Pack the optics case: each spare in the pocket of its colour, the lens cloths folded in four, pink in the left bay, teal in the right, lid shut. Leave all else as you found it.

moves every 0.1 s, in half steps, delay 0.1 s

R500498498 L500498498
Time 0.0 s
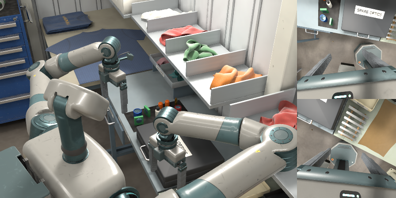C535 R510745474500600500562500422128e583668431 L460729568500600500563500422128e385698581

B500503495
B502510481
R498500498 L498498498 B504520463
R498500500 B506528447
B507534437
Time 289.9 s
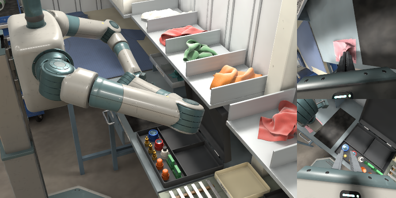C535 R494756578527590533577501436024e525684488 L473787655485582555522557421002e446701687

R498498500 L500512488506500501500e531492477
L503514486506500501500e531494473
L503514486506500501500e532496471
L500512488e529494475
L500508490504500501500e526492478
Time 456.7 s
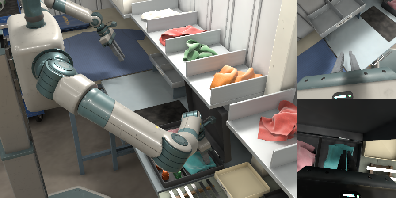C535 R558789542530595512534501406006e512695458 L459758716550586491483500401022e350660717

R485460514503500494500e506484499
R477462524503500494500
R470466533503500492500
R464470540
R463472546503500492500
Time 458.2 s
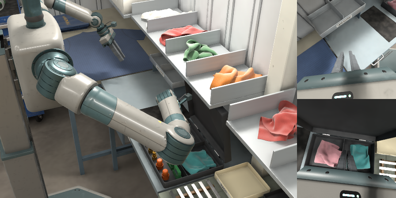C535 R541773563542589516534501406006e516698469 L459758716550586491483500401022e350660717

hold
hold
hold
R496488499503500492540
R494474499505500485540
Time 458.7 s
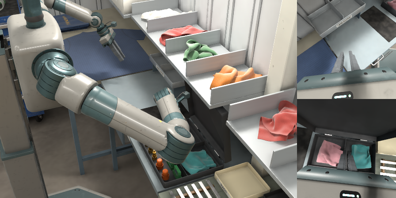C535 R540772564543589516534501406011e516698470 L459758716550586491483500401022e350660717

R490454498509500473540
R488436500513500464540
R486424499516500458540e489510484
R484420501518500457540e490512488
R484418501518500455537e489514492
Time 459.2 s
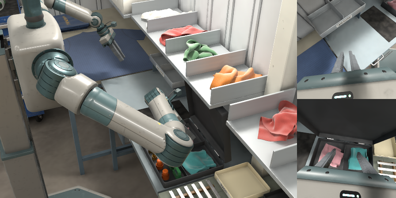C535 R538763564559578522534500406102e514700467 L459758716550586491483500401022e350660717

R481416503518500455500
R484414501519500453500
R487412502519500453500
R492412501519500453500e491520502
R496410499517500452500e495514505
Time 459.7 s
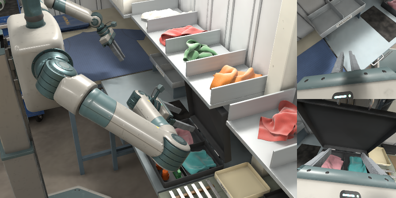C535 R535747565579554530535501406124e511704466 L459758716550586491483500401022e350660717

R500408500517500454500e497510506
R504406501517500454500e497508506
R504406501518500455500e497508504
R506408501518500455500e499504504
R510416500515500460500
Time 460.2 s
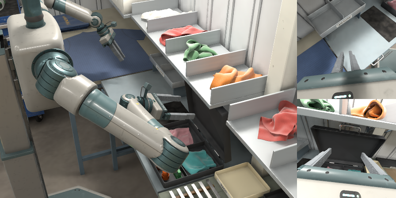C535 R536729566591525534535501406124e511705466 L459758716550586491483500401022e350660717

R516424503512500466500
R522434504509502473500
R525444507508502479500
R523454506507500485500e511482506
R519464506
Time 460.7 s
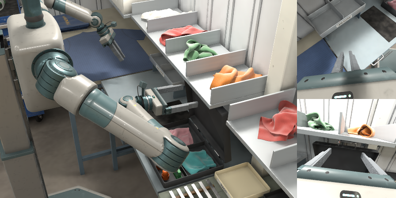C535 R540716567594504535535500406124e512704467 L459758716550586491483500401022e350660717

R512476502503500494500
hold
R500494498500500498500
hold
hold
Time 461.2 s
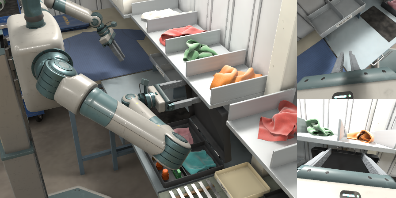C535 R542713568594500535535501406124e513702467 L459758716550586491483500401022e350660717

hold
R504498499
R510498502
R519496506
R527496507
R531496510
R533496510
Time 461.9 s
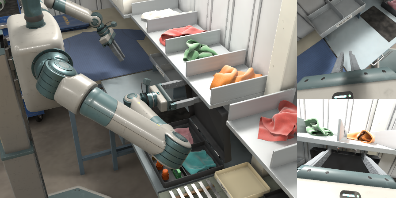C535 R545712569594500535535501406124e514701467 L459758716550586491483500401022e350660717

R533496510e509484506
R533496510e511482508
R535496510
R533496510
R529496507
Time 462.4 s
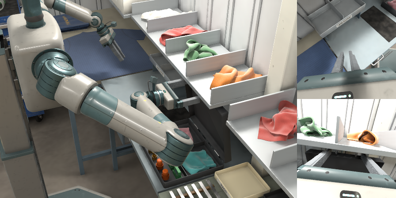C535 R552712571594500535535501406124e515698468 L459758716550586491483500401022e350660717

R524498504
R514496503
hold
hold
hold
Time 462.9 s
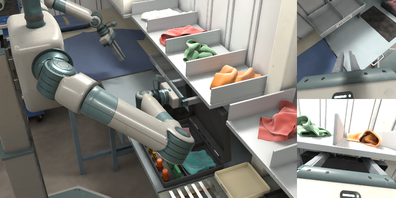C535 R555712573594500535535501406124e516698469 L459758716550586491483500401022e350660717

hold
R498500498500500500496
hold
R498500498500500500496
hold
R499498496500500500496
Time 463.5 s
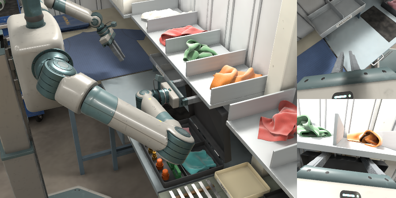C535 R555712573594500535535500406116e516698469 L459758716550586491483500401022e350660717

hold
R499498496500500500496
hold
R498498498500500500496
hold
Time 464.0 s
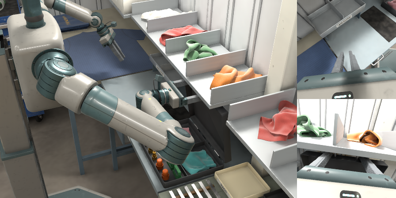C535 R555712573594500535535500406104e516698469 L459758716550586491483500401022e350660717

R498498498500500500496
hold
R498498498502500500496
hold
hold
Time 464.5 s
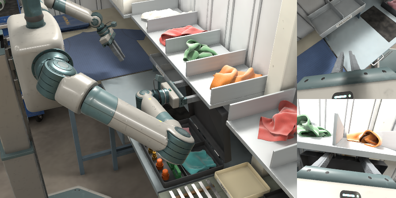C535 R555712572594500535535500406099e516698469 L459758716550586491483500401022e350660717

hold
R498498500502500500496
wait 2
R492498497
R485500495
R475502491
R468502488e496508497
R460506485e494510497
R453508481e492514497
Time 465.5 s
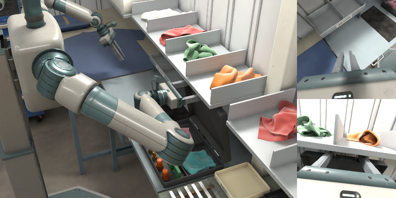C535 R552712571594500535535500406099e515699468 L459758716550586491483500401022e350660717

R447512480e489520496
R441516477e485526495
R439518477e483528495
R437522476e482532497
R439524477
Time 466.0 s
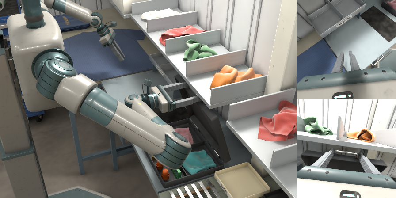C535 R542715567594500535535500406099e512703467 L459758716550586491483500401022e350660717

R439526477e471546491
R441528479e458556484
R441530479e447566478
R443532479e442566475
R445534480e445560478
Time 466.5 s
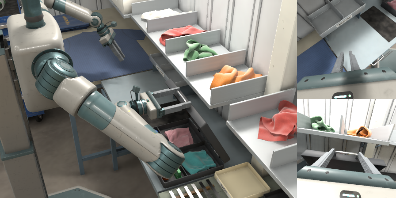C535 R531719563594500534534501406099e505714464 L459758716550586491483500401022e350660717

R445536480e445558478
R446538482e443556477
R448540482e447548478
R452538483
R458536486
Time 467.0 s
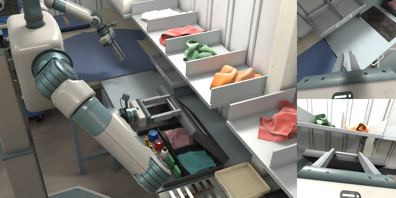C535 R521726560594500534534501406099e494724460 L459758716550586491483500401022e351660717

R463532489e462530485
R471528491e462528483
R477524494500498500500e462526483
R485516495
hold
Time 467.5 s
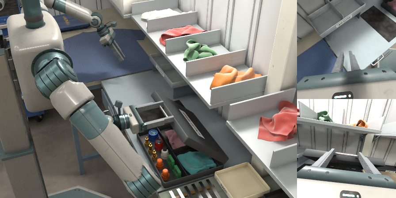C535 R515732557594500534534501406099e487729458 L459758716550586491483500401022e351660717

hold
hold
hold
R496506499
R490512498
R481520494
